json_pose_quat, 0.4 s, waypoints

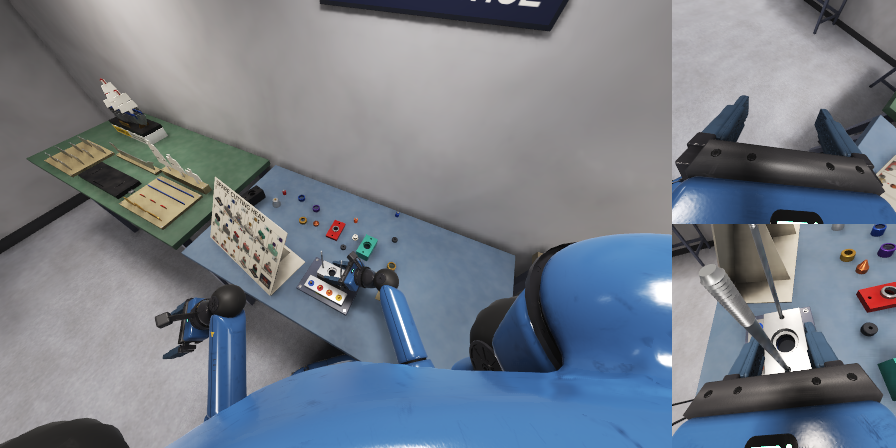R 449 -90 872, 56 63 -54, 75 -66 -1, 56. L 320 365 1001, 0 82 -57, 100 0 0, 94. Base. Camera 102 -17 1646, 58 -14 -80, -24 -97 0
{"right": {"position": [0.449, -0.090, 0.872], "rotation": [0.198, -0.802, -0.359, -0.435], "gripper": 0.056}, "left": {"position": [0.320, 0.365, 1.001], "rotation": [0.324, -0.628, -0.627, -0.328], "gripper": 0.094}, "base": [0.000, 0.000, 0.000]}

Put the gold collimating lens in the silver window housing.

{"right": {"position": [0.449, -0.091, 0.872], "rotation": [0.197, -0.801, -0.359, -0.435], "gripper": 0.071}, "left": {"position": [0.320, 0.365, 1.002]}}
